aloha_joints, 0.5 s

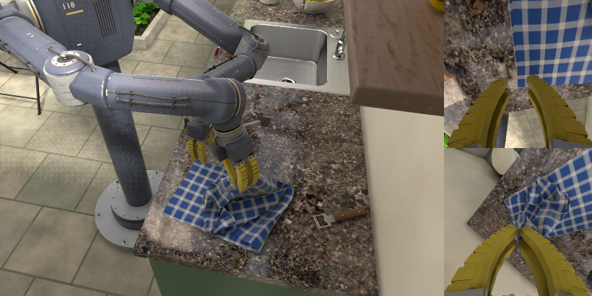R joints 92 -4 -88 39 -123 92 -69, 815 62 171, 27 10 -96, -96 10 -26, 1. L joints 68 26 -71 100 118 -128 147, 574 97 43, -1 0 -100, 53 -85 -1, 35. Camera 1191 -277 837, -55 40 -73, 59 81 0
[1.188, 0.446, -1.238, 1.747, 2.057, -2.237, 2.568, 0.32, 1.611, -0.074, -1.542, 0.677, -2.154, 1.612, -1.202, 0.01]

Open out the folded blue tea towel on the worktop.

[1.177, 0.355, -1.226, 1.637, 2.000, -2.229, 2.531, 0.31, 1.611, -0.072, -1.542, 0.683, -2.157, 1.609, -1.193, 0.00]
